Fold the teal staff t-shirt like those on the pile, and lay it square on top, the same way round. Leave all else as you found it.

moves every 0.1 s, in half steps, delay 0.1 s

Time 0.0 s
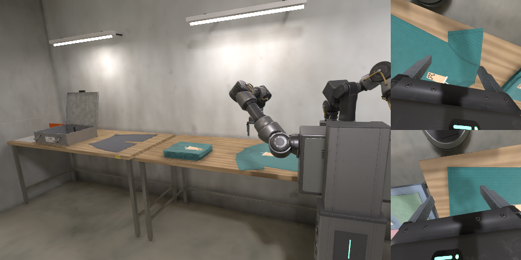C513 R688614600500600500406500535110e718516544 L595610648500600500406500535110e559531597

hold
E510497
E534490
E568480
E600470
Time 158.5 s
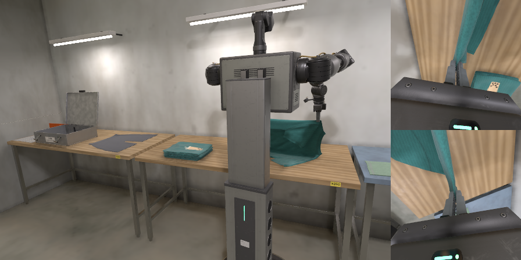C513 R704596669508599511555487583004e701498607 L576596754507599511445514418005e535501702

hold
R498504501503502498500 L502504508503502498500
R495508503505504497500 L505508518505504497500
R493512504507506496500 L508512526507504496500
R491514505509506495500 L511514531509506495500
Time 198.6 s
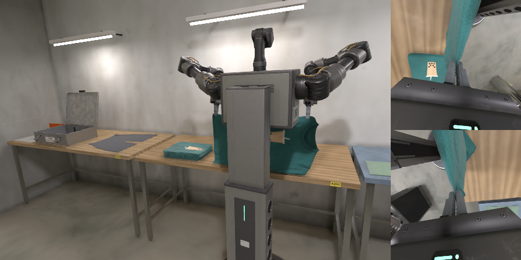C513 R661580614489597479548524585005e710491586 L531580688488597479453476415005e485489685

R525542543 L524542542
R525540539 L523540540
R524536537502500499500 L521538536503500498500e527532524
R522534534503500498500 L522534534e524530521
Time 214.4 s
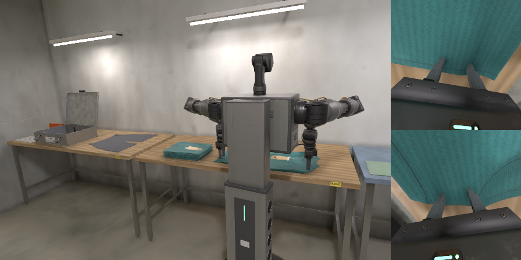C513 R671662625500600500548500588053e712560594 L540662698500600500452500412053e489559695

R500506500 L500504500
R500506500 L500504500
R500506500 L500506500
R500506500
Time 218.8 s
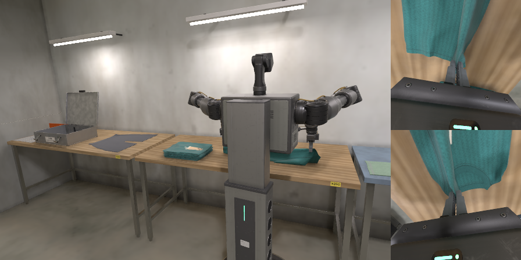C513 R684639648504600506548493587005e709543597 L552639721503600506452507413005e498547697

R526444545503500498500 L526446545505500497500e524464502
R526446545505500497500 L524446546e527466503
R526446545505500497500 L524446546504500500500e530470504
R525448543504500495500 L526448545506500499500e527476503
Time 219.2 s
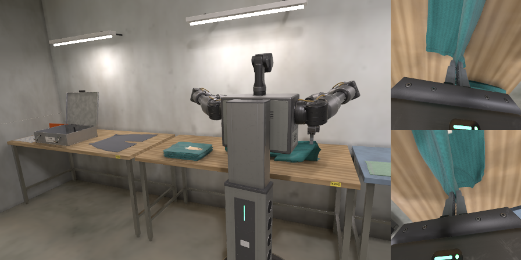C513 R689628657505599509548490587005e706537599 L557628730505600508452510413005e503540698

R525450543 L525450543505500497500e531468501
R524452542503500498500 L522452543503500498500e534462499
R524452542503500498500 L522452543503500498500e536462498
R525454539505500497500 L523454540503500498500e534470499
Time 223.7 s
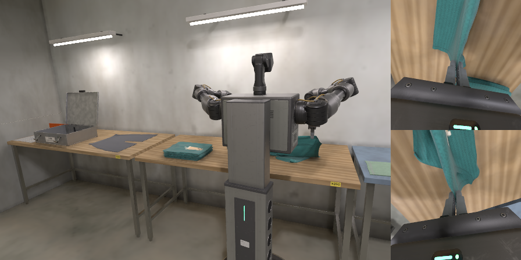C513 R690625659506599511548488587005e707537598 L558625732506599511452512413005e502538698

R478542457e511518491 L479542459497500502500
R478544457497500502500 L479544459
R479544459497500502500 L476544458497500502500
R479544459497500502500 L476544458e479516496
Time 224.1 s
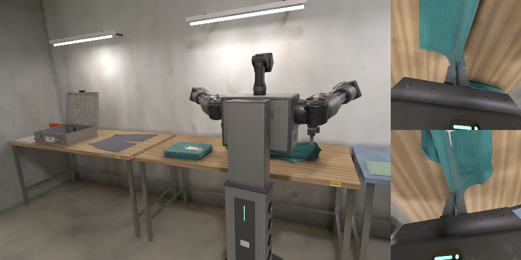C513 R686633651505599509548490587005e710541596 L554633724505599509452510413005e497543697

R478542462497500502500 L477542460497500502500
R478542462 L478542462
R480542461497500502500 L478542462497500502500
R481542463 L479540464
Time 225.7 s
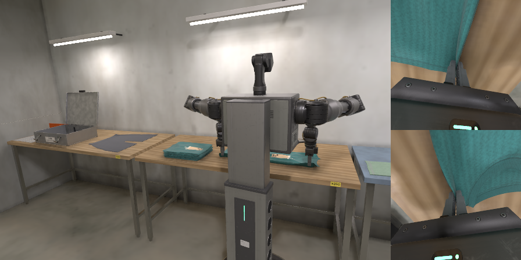C513 R674659629502600503548496587005e713558593 L541659702502600503452503413005e489556695

hold
hold
hold
R502500499500500500522 L500500500500500500522
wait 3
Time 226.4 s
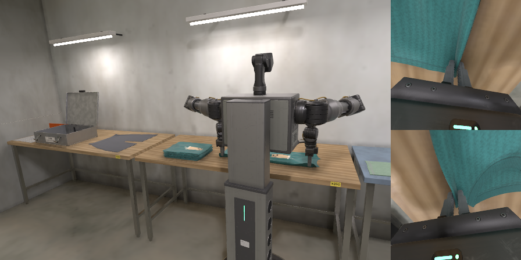C513 R674659629502600503548496587026e713559593 L541659702502600503452503413024e489556695

hold
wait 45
R499498498 L501498497
R497496495497500502500 L499496494498500501500
R494490490495500503500 L494490490495500503500
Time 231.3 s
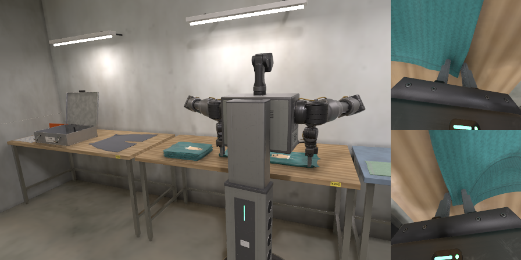C513 R674659628502600503548497587027e713558593 L541658701502600503452503413027e489556695

R493482488493500504500 L493482488493500504500
R494472490495500503503 L494470490493500504503
R496458493 L497458495
R499448498498500501510 L499448498498500501510e495468496
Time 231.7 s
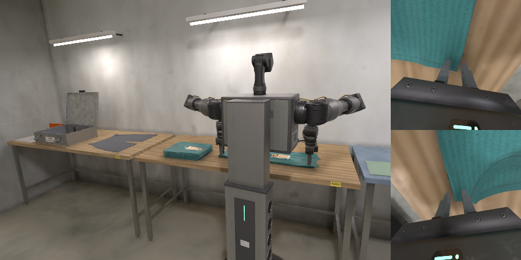C513 R673654626500600499548501588029e713555593 L540653699499600499452498412030e489553695

R501440502 L501442502e493462495
R501440506498500501507 L502440503501500502507
R504448507 L506448506
R505460509500500500500 L505460509
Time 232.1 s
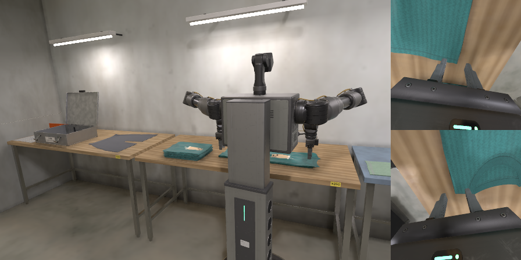C513 R673642627499600499548502588044e714547592 L541642700499600499451499413044e488546694

R503478505 L504478507
hold
L500498500
hold
hold
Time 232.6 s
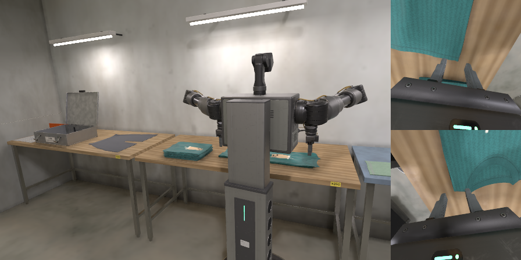C513 R673639628499600499548502587044e714544591 L541639701499600499452498413044e488545694

B505500500
B519500500
B534500500
B543500500
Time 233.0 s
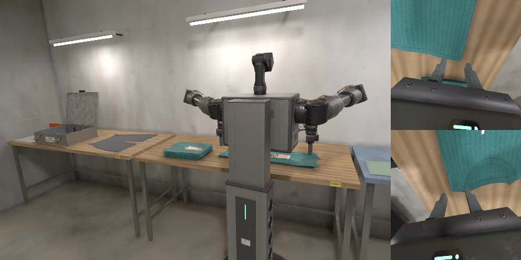C513 R677639633500600499548501588044e718544598 L544638706499600500452499412044e491545700

B542500500
B533500500
B516500500
hold
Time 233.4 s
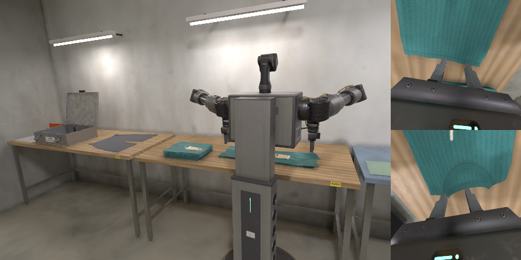C513 R686640647499600498548503587044e725545609 L553640720498600498452497413044e499545711

hold
hold
hold
hold
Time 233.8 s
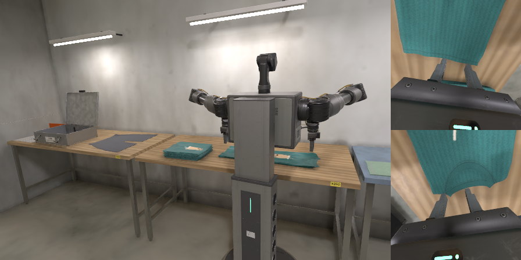C513 R684639645500600499548501588044e725545609 L552639718499600499452499412044e499545711

hold
hold
hold
hold
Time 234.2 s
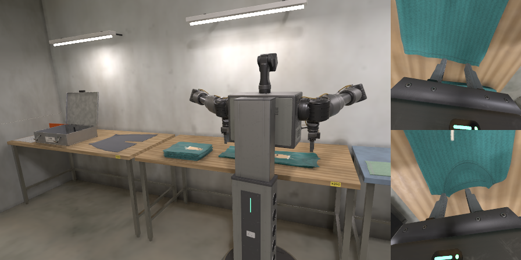C513 R684639645499600499548501588044e725545609 L552639718499600499452498413044e499545711

hold
R491500505500506500500 L513500502500494500500
R478496506500512500503 L521496497500488500503
R468494509500518500500 L532494496500482500500
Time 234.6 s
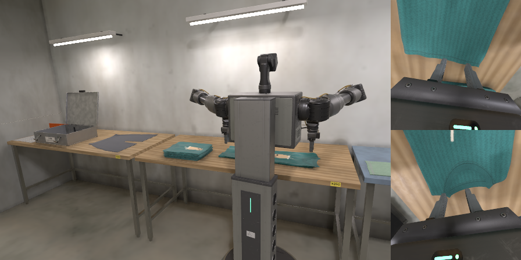C513 R683639646499600499552501586044e724545610 L554639718499600499455498411044e500545712

R465496511500520500504 L536496495500478500504
R461496513500524500500 L545496497500476500500
R456496516500526500506 L548498495500474500500
R452496516500530500500e466488538 L553496495500472500500
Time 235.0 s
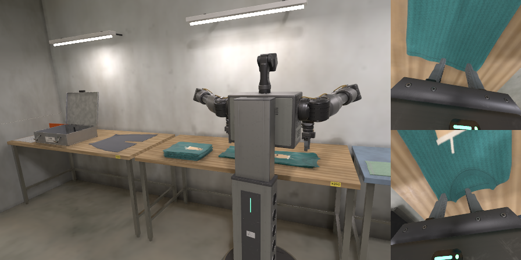C513 R675638649499600499564502577050e720545616 L562638718499600499469498405048e508544715

R447496516500532500503e458478543 L554496494500468500505
R445496517500532500500e456482544 L558496497502466499500
R442498519500534500500e459498542 L563498496502466499500
R440500520502536499500e455502542 L566500494500464500500
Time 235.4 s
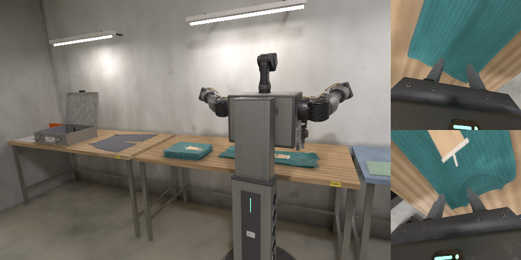C513 R664638652499600499580501561053e711542624 L573638717499600499492499400053e519543717

R439502519500538500504e454508540 L568502493500464500504
R436502521500538500500 L569502495500462500500
R434502522500538500503 L569504495502460499503
R434506522502538499500 L570506494502460499500
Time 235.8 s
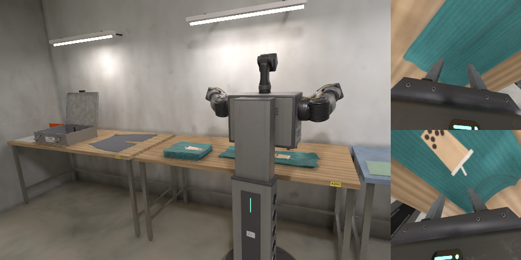C513 R652638656499600499592501538060e702544632 L587638716499600499518499402060e532545719

R434506522500540500500e440504539 L570506494502460499500
R434508522500540500500e439502538 L572508493500462500500
R436510521500540500505 L570510494500462500505
R435512519502538499500 L570512494502462499500
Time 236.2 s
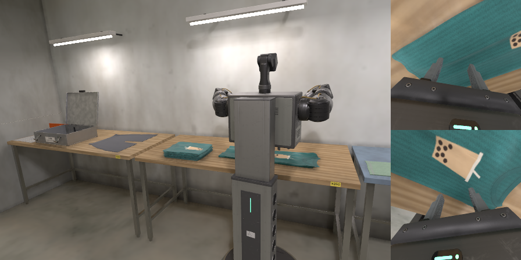C513 R639640660500600499599501512065e690545639 L601640715499600499543499410065e546547719

R436512521502538499500 L568512493502462499500
R438512520500536500500 L566514494502462499500
R439514519500536500500e440506525 L564514495500464500500e564508487
R444514518500534500500e438496521 L560516496500466500500e563500485
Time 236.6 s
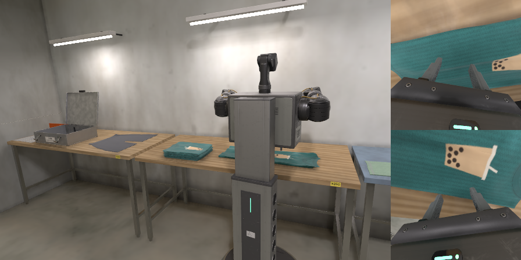C513 R627643664500600499599500487065e679549645 L614643714499600499565500424065e558550717

R445514517502532499500e442500519 L557514495502468499500e561496481
R450514517502530499500e449512515 L555514496502470499500
R453514515500528500500 L551512496502472499500
R458514515500524500500 L546514496500474500500
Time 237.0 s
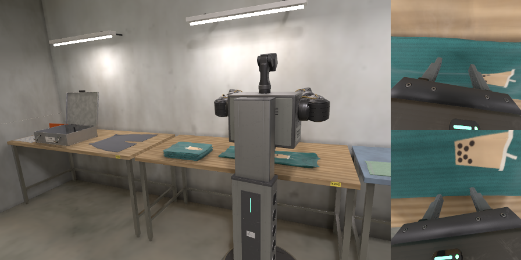C513 R617645667500600499594500466065e668550648 L625645714500600500579500439065e570551714

R461514513501522502500 L540512498500478500500
R467510510503520501500 L535512496500480500500
R473508506502516499500 L530510497502484499500
R484504504500510500500 L519506496502490499500
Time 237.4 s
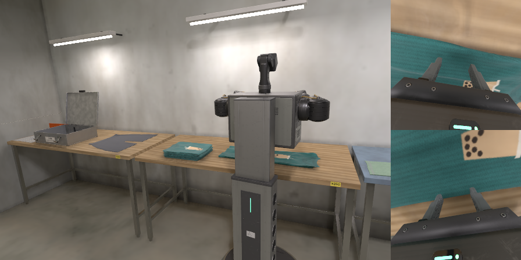C513 R610648669500600500589500454065e661553649 L632648713500600500587500451065e577554711

R492502502500504500500
R498500501
hold
hold
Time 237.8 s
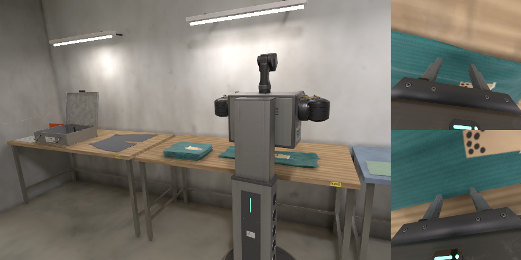C513 R609648670500600500588500452065e660554649 L633648713500600500588500452065e577554711

hold
R500506500 L500506500
R500514500 L498514501
R499522498 L498520501
R499526498 L500524500
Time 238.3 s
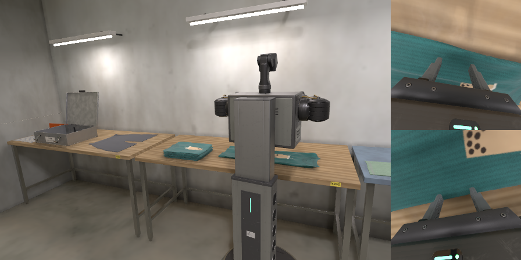C513 R609650670500600500588500452065e660556649 L632651713500600500588500452065e577556711

R499528498 L502526499
R501528497 L502526499
R499526498 L500526500
R500526500 L500526500
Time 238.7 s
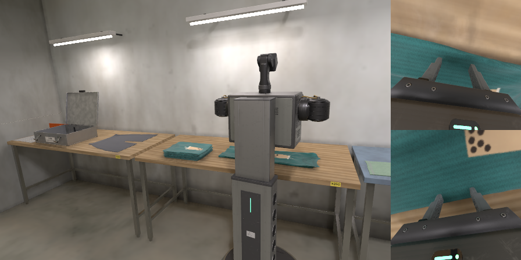C513 R609656669500600500588500452065e659560649 L633656713500600500588500452065e578559710

R500524500 L500524500
R500522500 L500520500
R500516500 L500516500
R502512499 L500512500
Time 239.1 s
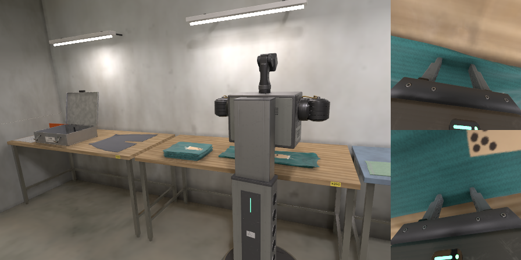C513 R609660669500600500588500452065e659563649 L633660713500600500588500452065e579562710

L500508500
hold
R499500498
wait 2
R500500500
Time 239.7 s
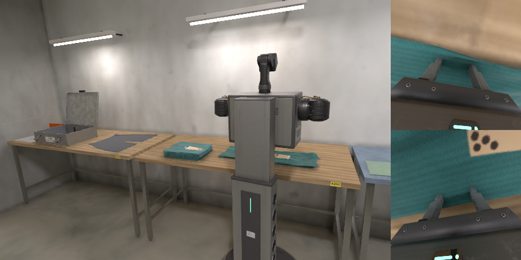C513 R609661669500600500588500452065e659563649 L633661713500600500588500452065e579563710

hold
L497500499
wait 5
R500502500 L500502500
R500504500 L500504500
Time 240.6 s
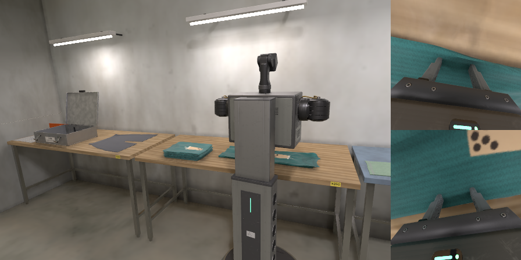C513 R609661669500600500588500452065e659564649 L632661713500600500588500452065e579563710

R500506500 L500506500
R500508500 L499508498
R500508500
L500506500
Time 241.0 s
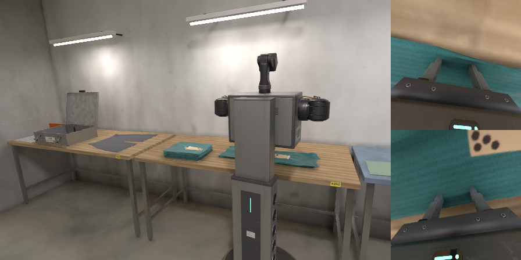C513 R609662669500600500588500452065e658564649 L632662713500600500588500452065e579564710

hold
hold
L500508500
hold
hold
R500506500498500501496 L500506500498500501496
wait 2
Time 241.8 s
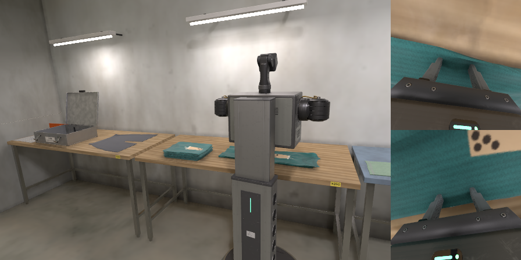C513 R609662669500600500588500452065e659564649 L633662713500600500588500452061e579564710

R500504500500500500500
hold
R500506500
R500506500500500500494 L500508500500500500494
hold
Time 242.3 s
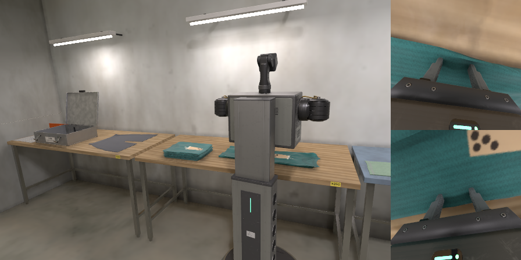C513 R609662669500600500588500452056e659564649 L633662713500600500588500452061e579564710

L498506501
hold
R500506500500500500494 L498508501500500500494
hold
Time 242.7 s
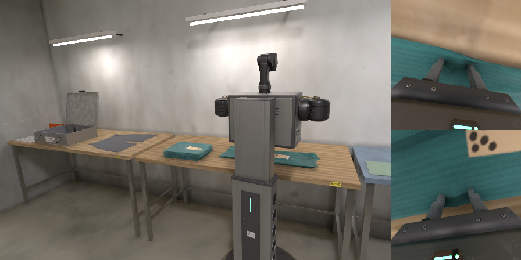C513 R609662669500600500588500452051e659564649 L633662713500600500588500452050e579564710

hold
L500506500
R500506500498500501494 L500506500500500500494
hold
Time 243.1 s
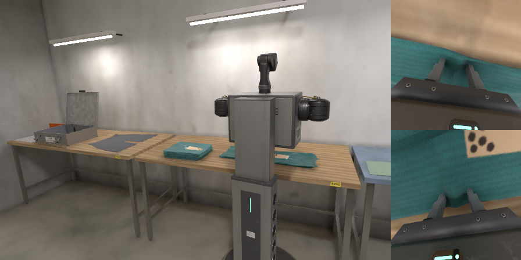C513 R609662669500600500588500452045e659564649 L633662713500600500588500452045e579564710

L498508501
hold
R500504500500500500494 L498506501498500501494
R500506500
L500508500
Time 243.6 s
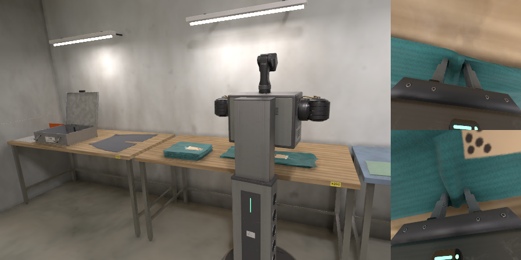C513 R609662669500600500588500452040e659564649 L632662713500600500588500452039e579564710

hold
R501506502500500500494 L500508500500500500494
hold
L498506501
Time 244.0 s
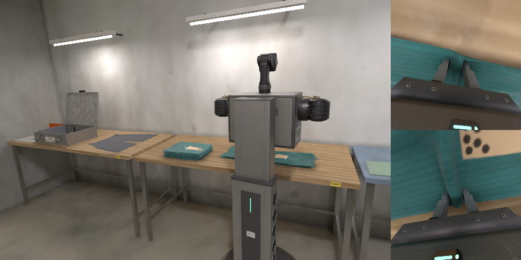C513 R609662669500600500588500452034e659564649 L633662713500600500588500452034e579564710

hold
R501506502500500500493 L500508500500500500494
hold
hold
hold
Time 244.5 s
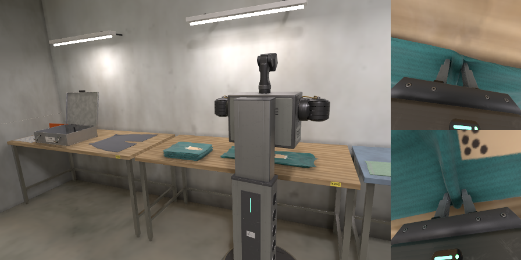C513 R609662669500600500588500452028e659564649 L633662713500600500588500452029e579564710

R500506500498500501494 L498506501500500500494
hold
L500508500
L500508500
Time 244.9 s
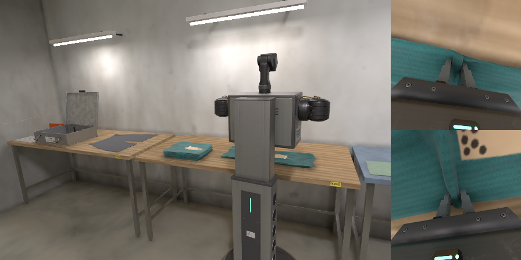C513 R609662669500600500588500452024e659564649 L632662713500600500588500452024e579564710

R501506502500500500494 L500508500498500501493
hold
hold
hold
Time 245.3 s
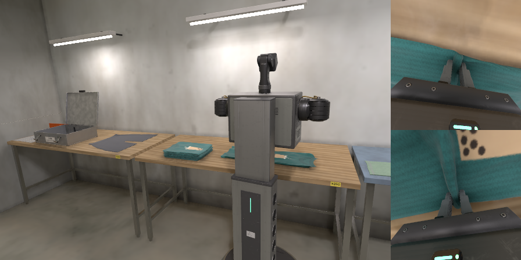C513 R609662669500600500588500452019e659564649 L632662713500600500588500452018e579564710

R501506502500500500493 L500506500500500500493
hold
hold
L498508501
R502506499500500500493 L498508501500500500493
